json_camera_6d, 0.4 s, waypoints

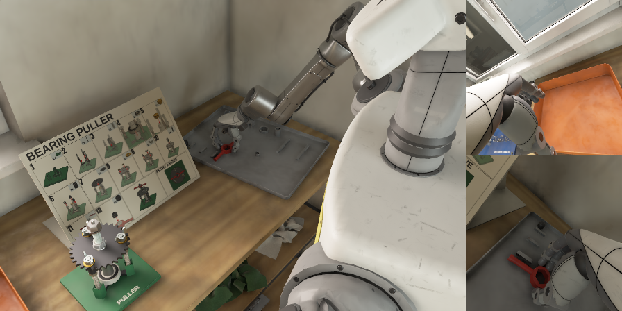R -23 -29 1358, 0 78 63, -84 -34 42, 40, tips 14 23 134, 25 79 136, 7 78 135, -11 44 72. L -447 242 513, 0 78 63, 95 20 -25, 104, tips 9 10 133, 25 -112 135, 6 -113 135, -11 -113 131. Base. Camera 854, 0 -78 -63
{"right": {"position": [-0.023, -0.029, 1.358], "rotation": [-0.539, 0.528, -0.656, -0.843, -0.341, 0.417], "gripper": 0.040, "thumb": [0.014, 0.023, 0.134], "index": [0.025, 0.079, 0.136], "middle": [0.007, 0.078, 0.135], "ring": [-0.011, 0.044, 0.072]}, "left": {"position": [-0.447, 0.242, 0.513], "rotation": [0.320, -0.594, 0.739, 0.947, 0.200, -0.249], "gripper": 0.104, "thumb": [0.009, 0.010, 0.133], "index": [0.025, -0.112, 0.135], "middle": [0.006, -0.113, 0.135], "ring": [-0.011, -0.113, 0.131]}, "base": [0.000, 0.000, 0.000]}

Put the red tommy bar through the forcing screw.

{"right": {"position": [-0.022, -0.028, 1.358], "rotation": [-0.538, 0.529, -0.656, -0.843, -0.340, 0.418], "gripper": 0.032, "thumb": [0.014, 0.022, 0.134], "index": [0.025, 0.070, 0.136], "middle": [0.007, 0.072, 0.135], "ring": [-0.011, 0.044, 0.072]}, "left": {"position": [-0.447, 0.242, 0.513], "rotation": [0.320, -0.594, 0.738, 0.947, 0.200, -0.249], "gripper": 0.104, "thumb": [0.009, 0.010, 0.133], "index": [0.025, -0.112, 0.135], "middle": [0.006, -0.113, 0.135], "ring": [-0.011, -0.113, 0.131]}, "base": [0.000, 0.000, 0.000]}
